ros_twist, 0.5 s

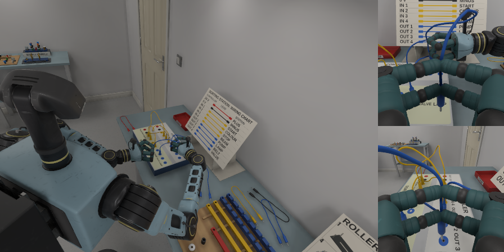R 619 -91 152, 56 82 -7, 83 -56 -1, 0, tips 19 -4 109, 19 6 110, -19 6 108, -19 -6 108. L 477 -41 179, 80 -60 -7, -60 -80 0, 0, tips 19 5 109, 19 -6 109, -19 -6 108, -19 6 109. Base. Camera -165 -434 862, 77 27 -58, 39 -92 9

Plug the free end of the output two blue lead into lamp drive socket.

right_twist: {linear: {x: 0.054, y: 0.065, z: -0.020}, angular: {x: 0.00, y: -0.01, z: -0.02}}
right_gripper: {position: 0.000}
right_thumb: {thumb_x: 0.000, thumb_y: 0.000, thumb_z: 0.000}
right_index: {index_x: 0.000, index_y: 0.000, index_z: 0.000}
right_middle: {middle_x: 0.000, middle_y: 0.000, middle_z: 0.000}
right_ring: {ring_x: 0.000, ring_y: 0.000, ring_z: 0.000}
left_twist: {linear: {x: 0.000, y: 0.001, z: 0.000}, angular: {x: 0.00, y: 0.00, z: 0.00}}
left_gripper: {position: 0.000}
left_thumb: {thumb_x: 0.000, thumb_y: 0.000, thumb_z: 0.000}
left_index: {index_x: 0.000, index_y: 0.000, index_z: 0.000}
left_middle: {middle_x: 0.000, middle_y: 0.000, middle_z: 0.000}
left_ring: {ring_x: 0.000, ring_y: 0.000, ring_z: 0.000}
cmd_vel: {linear: {x: 0.000, y: 0.000}, angular: {z: 0.000}}
